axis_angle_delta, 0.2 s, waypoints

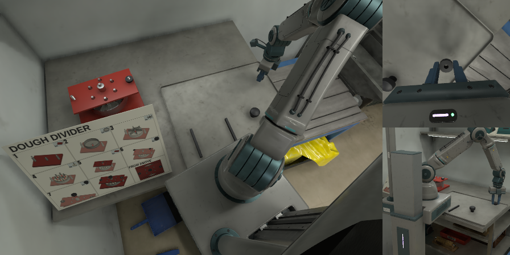R 389 -387 51, 0 0 -100, 47 -89 0, 31. Base. Camera 18 224 809, 36 -24 -90, -51 -86 2

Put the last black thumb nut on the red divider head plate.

position: 2.0 3.8 6.6; rotation: -0.01 -0.02 1.00 5.0; gripper: 0.0
base: 0.0 0.0 0.0
